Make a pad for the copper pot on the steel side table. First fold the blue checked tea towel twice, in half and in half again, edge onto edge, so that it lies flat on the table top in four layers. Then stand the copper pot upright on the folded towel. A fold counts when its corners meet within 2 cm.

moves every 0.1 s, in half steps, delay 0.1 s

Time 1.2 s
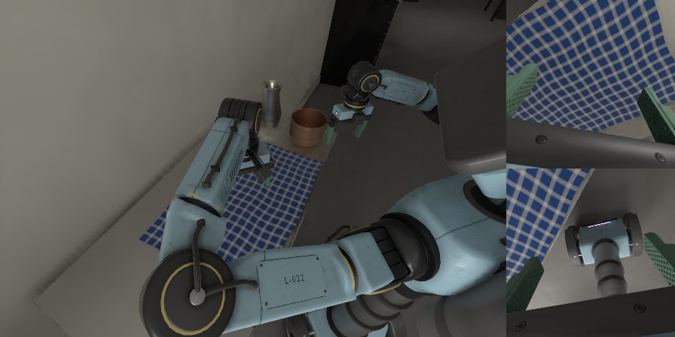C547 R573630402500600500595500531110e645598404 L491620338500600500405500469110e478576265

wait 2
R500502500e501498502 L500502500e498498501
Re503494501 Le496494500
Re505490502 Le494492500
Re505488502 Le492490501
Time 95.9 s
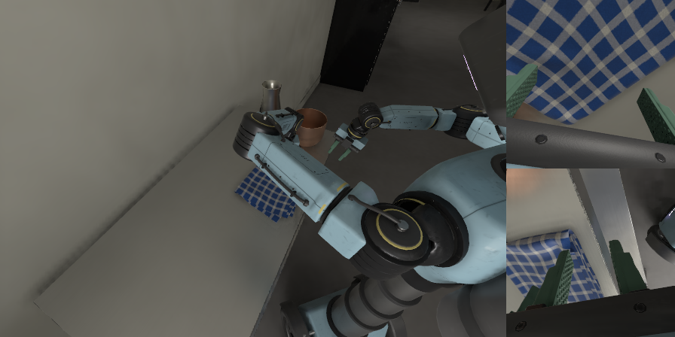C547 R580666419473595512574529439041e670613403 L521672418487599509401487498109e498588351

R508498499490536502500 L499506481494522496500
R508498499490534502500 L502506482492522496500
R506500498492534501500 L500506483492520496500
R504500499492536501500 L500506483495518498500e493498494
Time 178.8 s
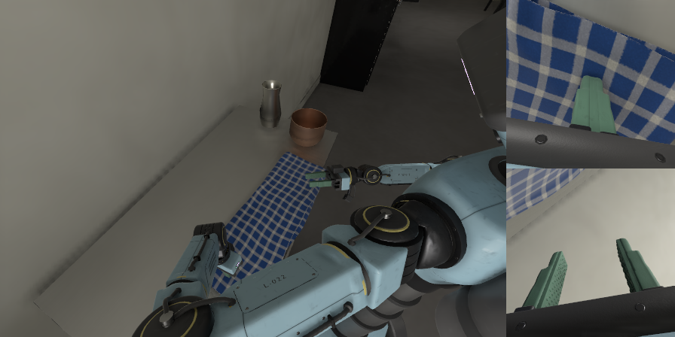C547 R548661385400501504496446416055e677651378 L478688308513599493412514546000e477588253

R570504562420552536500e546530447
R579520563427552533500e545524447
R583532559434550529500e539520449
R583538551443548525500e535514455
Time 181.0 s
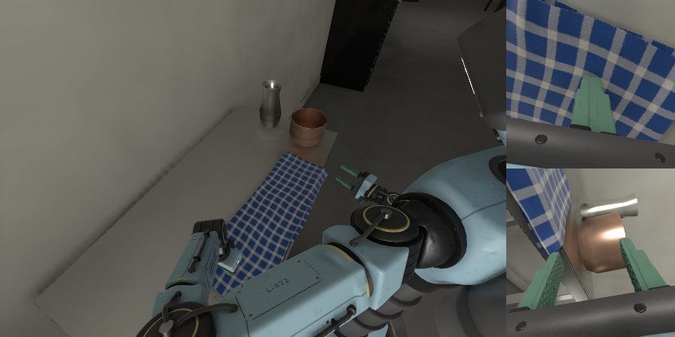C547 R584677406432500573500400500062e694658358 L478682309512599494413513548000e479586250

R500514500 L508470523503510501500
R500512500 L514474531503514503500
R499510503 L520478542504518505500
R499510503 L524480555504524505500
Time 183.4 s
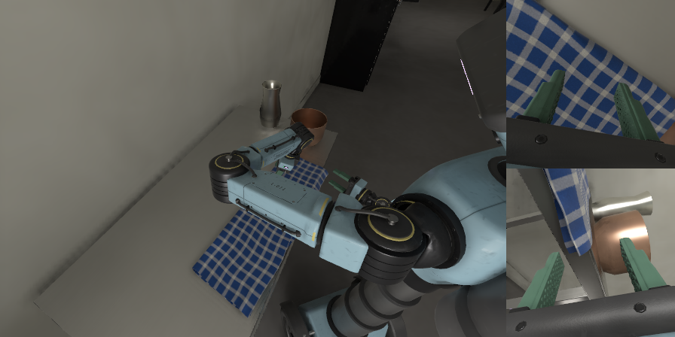C547 R581688411432500573500400500062e686661358 L520669404472594518524489597061e489604341

R494500507 L532502582501526515500
R494500507 L533504571499524513500e558494553
R496502506 L534504562500520511500
R495500504 L532506557500516511500
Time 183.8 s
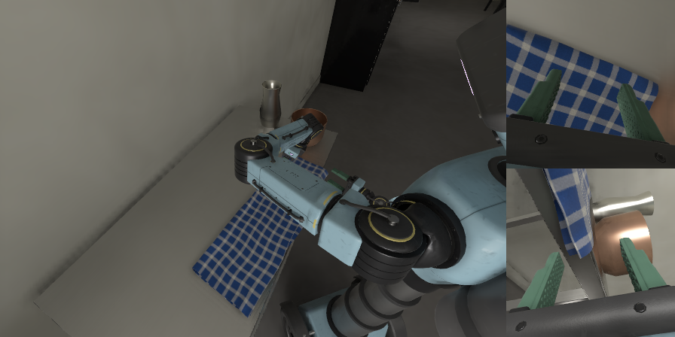C547 R579688412432500573500400500062e685661359 L528670420466591522542494591062e501603353

R495500504 L529512549499514509500
R494500507 L525518544498512507500
R493500505 L522522537500510504500
R495500504 L516524531500508504500
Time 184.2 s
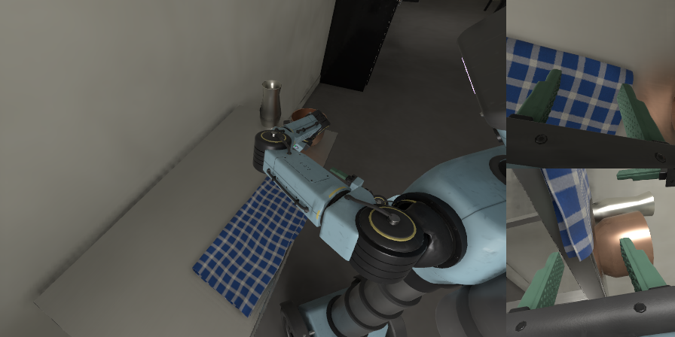C547 R578688413432500573500400500062e684661359 L534673431463589525551498586062e512605359

R497500503 L512524526500508504500
R499500503 L509524518499506503500
R499500503 L507520514501504502500
R499500503 L503512509
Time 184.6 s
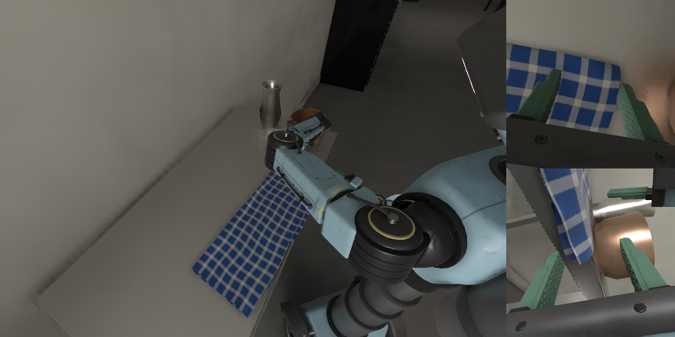C547 R577688414432500573500400500062e683661360 L536678436462589526555500583062e519608362

R499500503 L502506506
L501504502
hold
hold
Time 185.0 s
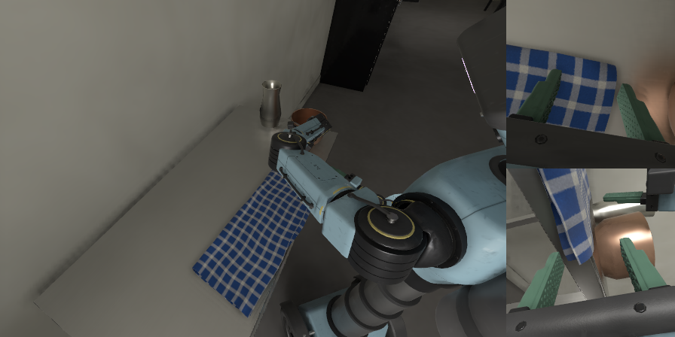C547 R577688414432500573500400500062e683661360 L537679437461588526556500583062e520609362

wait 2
R500502500
R498504501
R498506501
R499508503
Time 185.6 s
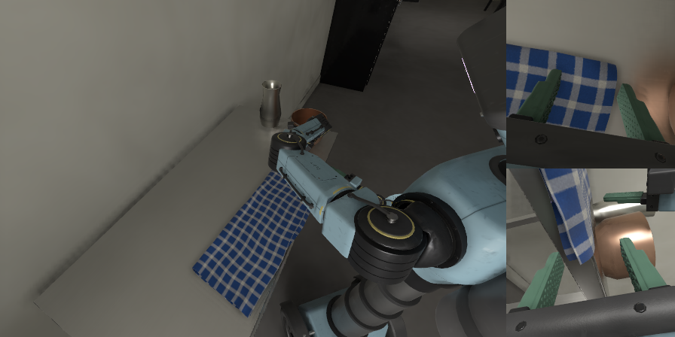C547 R577689414432500573500400500062e682661360 L537679437461588526556500583062e519609362

R500508504
R498504505
R494502507
R491500510
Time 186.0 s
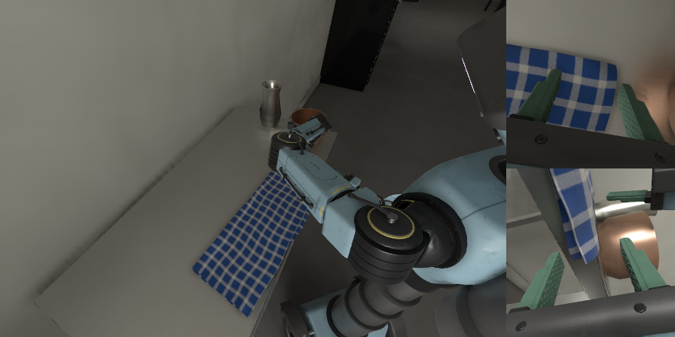C547 R577690415432500573500400500062e681661360 L537679437461588526556500583062e519609362

R491500510
R492502507
R493502505
R494500507
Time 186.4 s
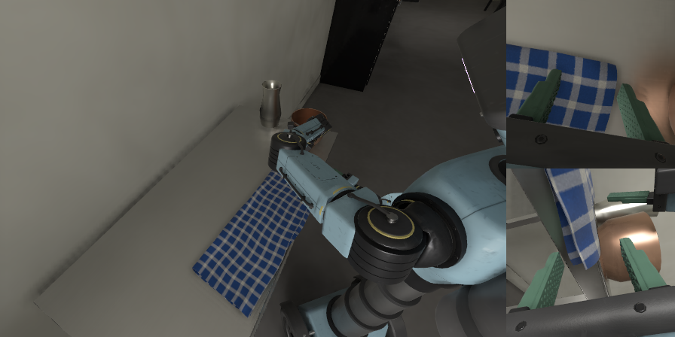C547 R575690417432500573500400500062e679661361 L537679437461588526556500583062e519609362

R493500509
R491500510
R491500505
R492500503
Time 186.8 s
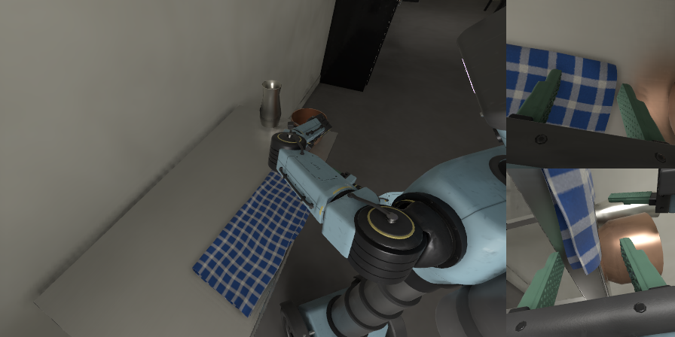C547 R573690419432500573500400500062e677661362 L537679437461588526556500583062e519609362

hold
R500500500
hold
hold
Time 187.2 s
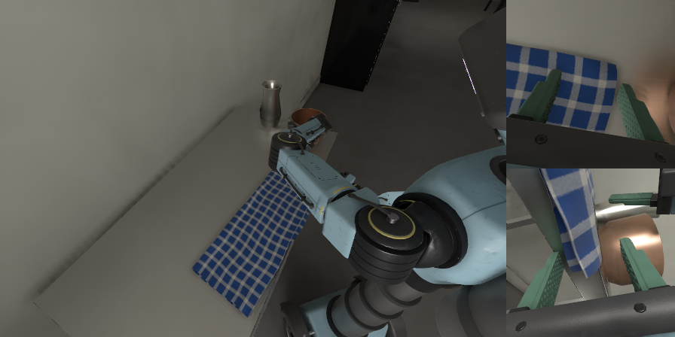C547 R573690419432500573500400500062e677661362 L537679437461588526556500583062e519609362

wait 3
R500498500
R500496500
R502492499
R502490499
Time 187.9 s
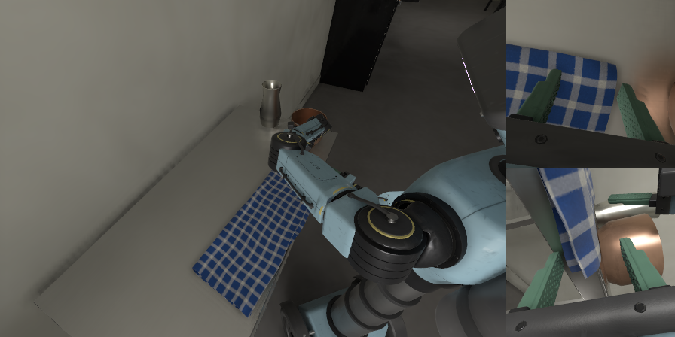C547 R573690419432500573500400500062e678661362 L537679437461588526556500583062e519609362

R504492499
R506492498
R507490495
R507488495
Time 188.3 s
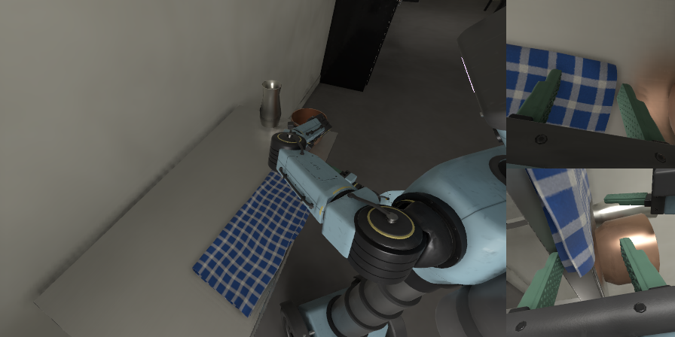C547 R574688418432500573500400500062e679661361 L537679437461588526556500583062e519609362

R508490497
R508490497
R506488498
R504488499
